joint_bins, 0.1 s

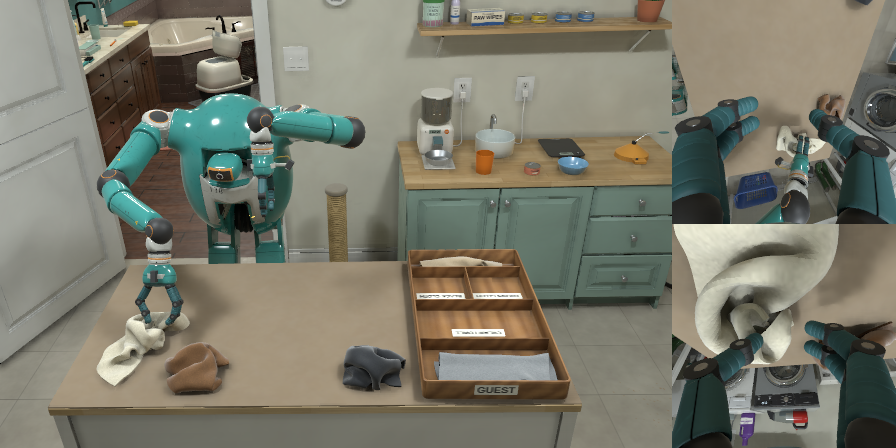R joints 86 34 -69 62 58 -69 -34, 690 -124 873, 45 -5 -89, 10 99 0, 43, tips 0 -31 146, 12 29 147, -12 29 147. L joints 101 59 -56 95 -92 101 58, 533 167 1115, 26 -1 -97, 97 0 26, 53, tips 0 35 146, 12 -34 146, -12 -34 146. Torso joints 465. Base. Camera 2011 377 1878, -87 -1 -48, 0 100 -3

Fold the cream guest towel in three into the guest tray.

127 124 128 120 127 132 125 87 128 128 128 128 128 128 128 128 128 128 128 128 128 128 128 128 107 128 128 128 128 128 128 128 128 128 128 128 128 128
